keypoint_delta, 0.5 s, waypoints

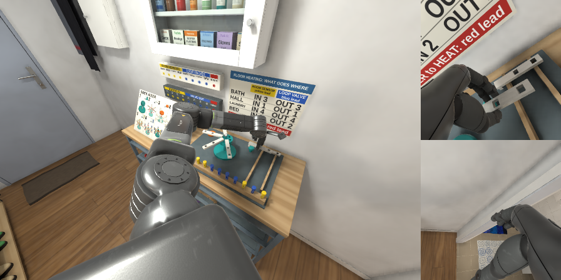R 571 28 -12, -1 100 0, 90 1 43, 96, tips 15 -12 123, 21 106 124, 4 106 125, -13 107 122, -28 104 102. L 268 533 570, 0 100 0, -53 0 -85, 15, tips 15 -30 124, 24 -60 126, 6 -60 125, -10 -40 59, -21 -40 54. Base. Head 65 40. Camera 637, 0 65 76, 100 0 0

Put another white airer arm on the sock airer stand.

R498499499500501501500500501 L391447513508500510490501487t502482495i498509497m500508496r500498497l500498497 B500500500
